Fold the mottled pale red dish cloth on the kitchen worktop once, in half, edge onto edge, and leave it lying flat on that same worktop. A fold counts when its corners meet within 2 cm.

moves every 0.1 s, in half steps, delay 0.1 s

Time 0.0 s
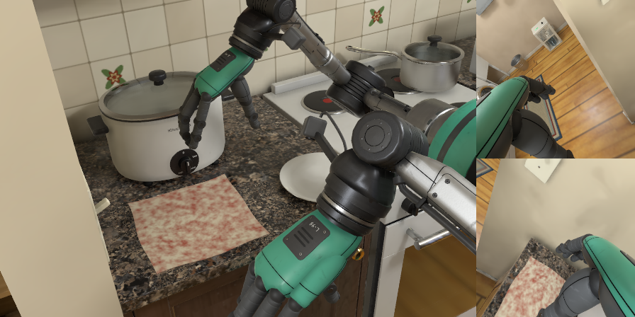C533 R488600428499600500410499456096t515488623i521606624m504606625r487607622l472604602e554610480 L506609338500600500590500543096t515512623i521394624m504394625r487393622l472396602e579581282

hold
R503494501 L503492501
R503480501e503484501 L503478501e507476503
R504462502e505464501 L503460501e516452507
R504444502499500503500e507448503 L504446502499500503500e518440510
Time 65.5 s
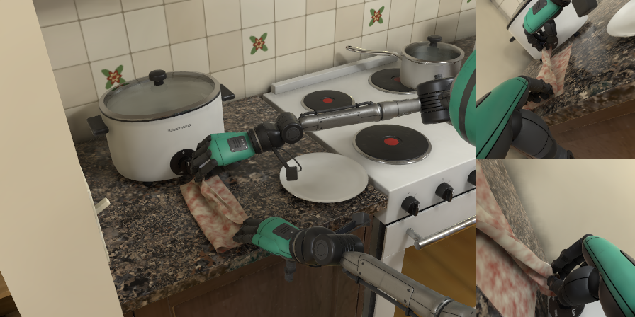C533 R470652471433571523431453445000t516545622i520557626m504554624r487551622l472552610e601620482 L505669425474592530560540431096t515512623i521394624m504393625r487393622l472396602e578615325

R496484493496500493500
R493474488494500487500
R492468484494500483500
R490466480494500478500
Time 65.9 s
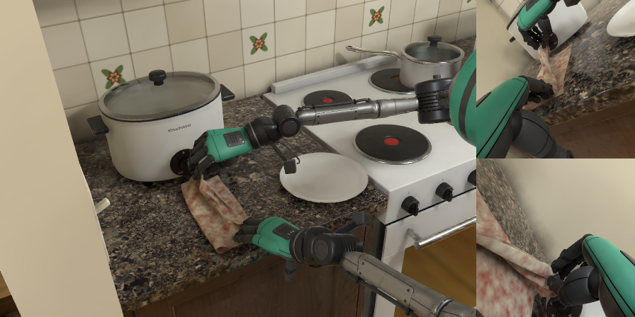C533 R469649469438576520428456446000t516545622i520557626m504554624r487551622l472552610e599620482 L505669425474592530560540431096t515512623i521394624m504393625r487393622l472396602e578615325

R487468478494500475500
R484470474495502473500e451468516
R484474474497502472500
R487478478498502478500
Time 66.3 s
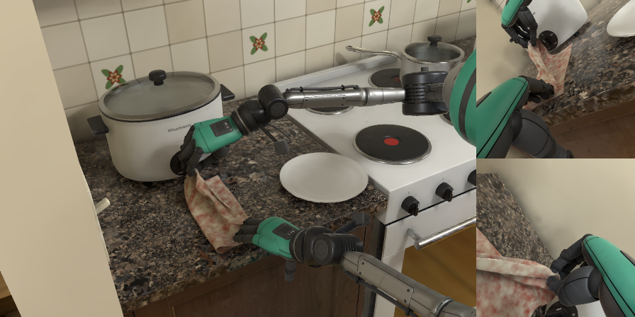C533 R467643465452586518421467448000t516545622i520557626m504554624r487551622l472552610e592616484 L505669425474592530560540431096t515512623i521394624m504394625r487393622l472396602e578615325

R488484484500502484500
R493492492499502491500
hold
hold
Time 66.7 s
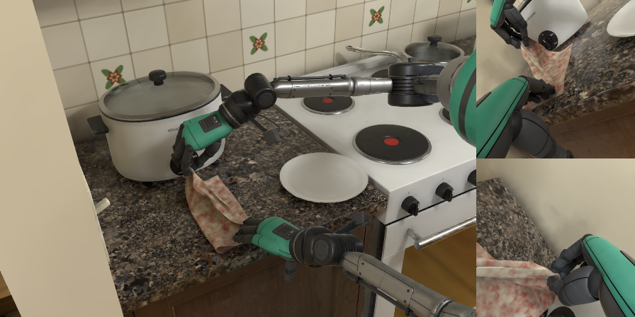C533 R466640462462591517417475449000t516545622i520557626m504554623r487551622l472552610e585611486 L505669425474592530560540431096t515512623i521394624m504394625r487393622l472396602e578615325

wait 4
R495504496502500499500
R490506492502500496500
R485510486502502496500
R481514484502502496500
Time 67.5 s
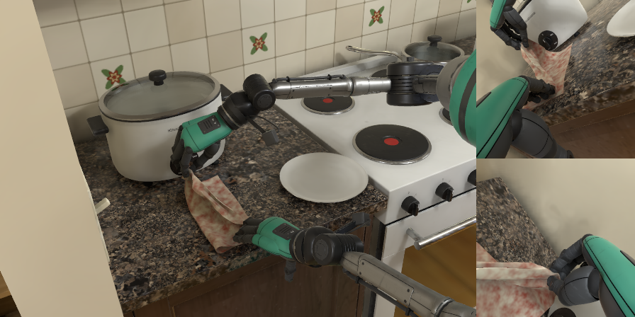C533 R465641461462591518417476449000t516545622i520557626m504554623r487551622l472552610e583610486 L505669425474592530560540431096t515512623i521394624m504393625r487393622l472396602e578615325

R479518485502502496500
R481520488502502496500
R483522491
R484522493
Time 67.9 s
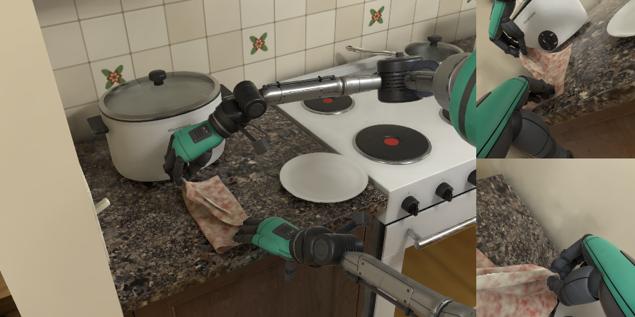C533 R461644458466592520416479450000t516545622i520557626m504554623r487551622l472552610e578608486 L505669425474592530560540431096t515512623i521394624m504394625r487393622l472396602e578615325

R487522494
R491516496
R496508498
hold
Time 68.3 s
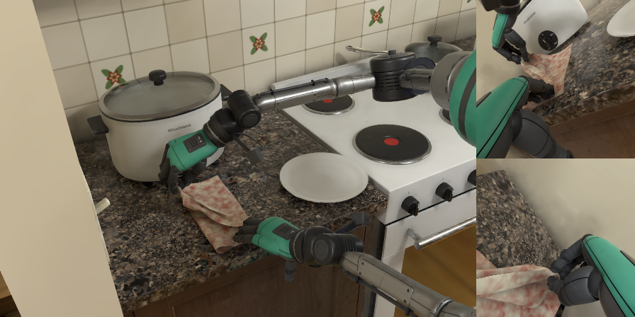C533 R459649457466592520416480450000t516545622i520557626m504554623r487551622l472552610e575606485 L505669425474592530560540431096t515512623i521394624m504394625r487393622l472396602e578615325

Lm500504501
hold
hold
R500504504502500503500
R502508508503498510500
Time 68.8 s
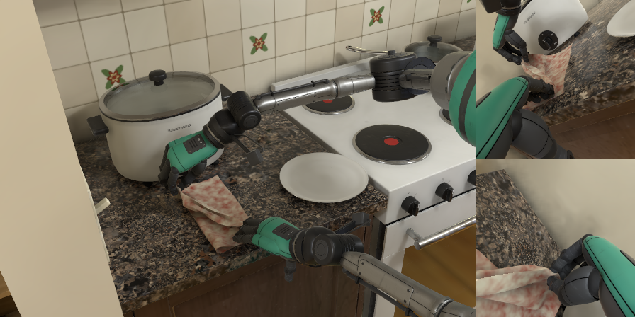C533 R458649457465592520416479450000t516545622i520557626m504554623r487551622l472552610e575606485 L505669425474592530560540431096t515512623i521394624m504394625r487393622l472396602e578615325

R507516515506498517500
R510518517506498522500
R514520519506498522500
R515518521506496522500
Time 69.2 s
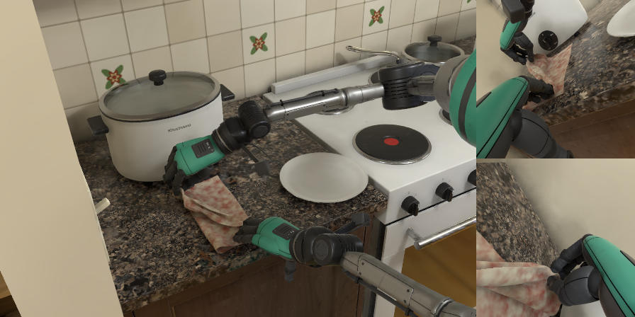C533 R460652460454586523419471448000t516545622i520557626m504554623r487551622l472552610e580611485 L505669425474592530560540431096t515512623i521394624m504394625r487393622l472396602e578615325

R517518520505496520500
R517516520504496519500
R515512517502498515500
R512508512502498511500
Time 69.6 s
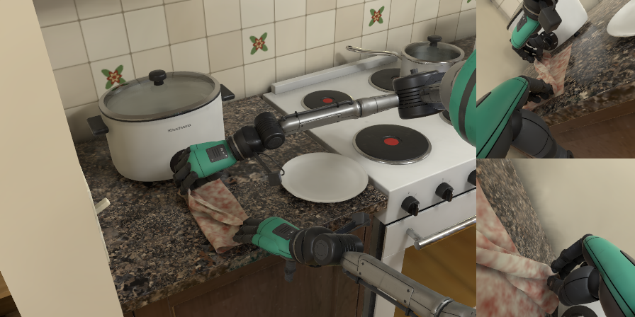C533 R462655464442578525425462445000t516545622i520557626m504554623r487551622l472552610e589617484 L505669425474592530560540431096t515512623i521394624m504394625r487393622l472396602e578615325

R506504506501500506500
hold
hold
hold
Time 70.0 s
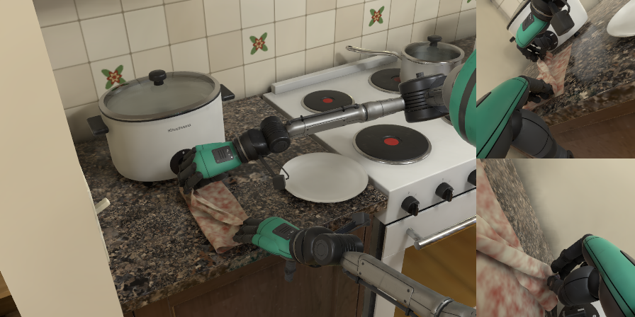C533 R464655465439575526427460445000t516545622i520557626m504554623r487551622l472552610e592619483 L505669425474592530560540431096t515512623i521394624m504394625r487393622l472396602e578615325

R500500500 Lm499505501
Re502514492
Re505536478
Re507554465
Re506562456
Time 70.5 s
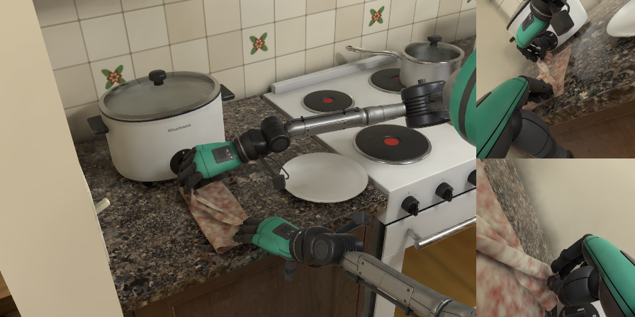C533 R464655465439575526427460445000t516545622i520557626m504554623r487551622l472552610e592622481 L505669425474592530560540431096t515512623i521394624m504394625r487393622l472396602e578615325

Re502566450 L499504498m500504501
Re500562446
R504502502501500502500
R509502506500500504500e513516483
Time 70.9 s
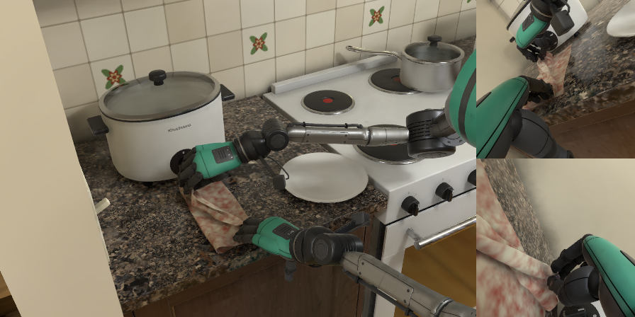C533 R464656465439575525427460445000t516545622i520557626m504554624r487551622l472552610e593634471 L505669425474592530560540431096t515512623i521394624m504394625r487393622l472396602e578615325

R517506513501502506500e523504495
R524508516501502506500e529500499
R525510518500500504500e531494505
R524510520497500502500e527490510
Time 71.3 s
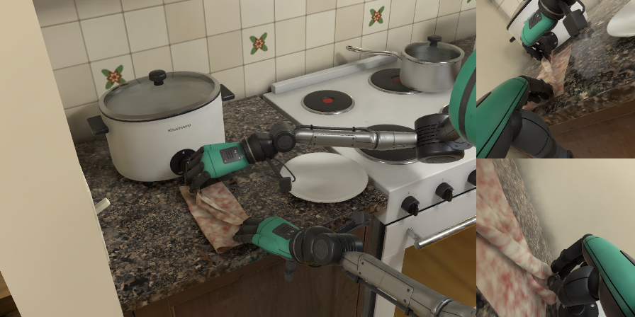C533 R468657468437573527428457445000t516545622i520557626m504554624r487551622l472552610e597636469 L505669425474592530560540431096t515512623i521394624m504394625r487393622l472396602e578615325

R522510522
R521508523496500498500
R520506525491498494500
R518504526488496488500 Lm500504501
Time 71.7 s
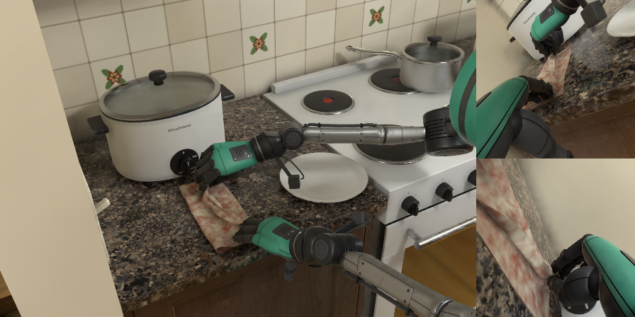C533 R472658472437573524428456446000t516545622i520557626m504554624r487551622l472552610e602634472 L505669425474592530560540431096t515512623i521394624m504394625r487393622l472396602e578615325

R516504523488494488500
R511500514492494491500
R505502509
hold
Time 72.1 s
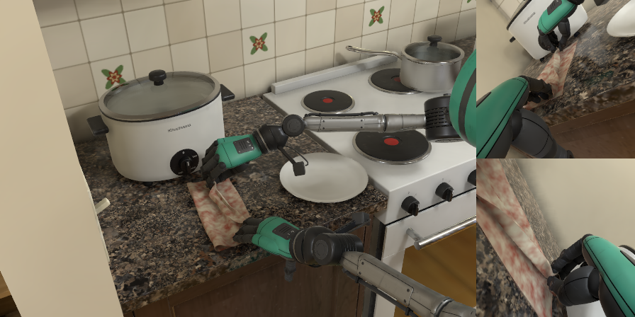C533 R475659476441579517427457446000t516545622i520557626m504554624r487551622l472552610e603629476 L505669425474592530560540431096t515512623i521394624m504394625r487393622l472396602e578615325

hold
hold
R500494500499500498500 Lm500504501
R500486500498500497500
R499478498497502495500
